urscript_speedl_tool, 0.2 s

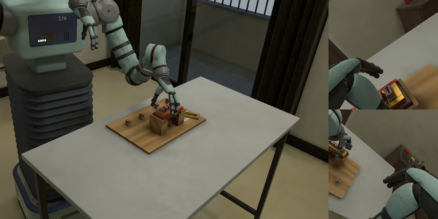R -228 397 1121, 0 100 0, 57 0 -82, 81, tips 13 -10 103, 18 89 104, 3 89 105. L 49 604 1057, -13 96 -25, -75 6 65, 81, tips 13 10 103, 18 -89 104, 4 -90 105. Camera 1489, 4 50 87, 100 -9 0

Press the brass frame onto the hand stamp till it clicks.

speedl(in_tool([0.000, -0.002, -0.001, 0.00, 0.00, 0.00]), a=5) # right
rq_move(0) # right
set_thumb([0.000, 0.000, 0.000]) # right
set_index([0.000, 0.000, 0.000]) # right
set_middle([0.000, 0.000, 0.000]) # right
speedl(in_tool([0.009, -0.001, -0.051, -0.01, 0.00, 0.02]), a=5) # left
rq_move(53) # left
set_thumb([0.000, -0.064, 0.006]) # left
set_index([0.000, 0.060, 0.005]) # left
set_middle([0.000, 0.046, 0.000]) # left
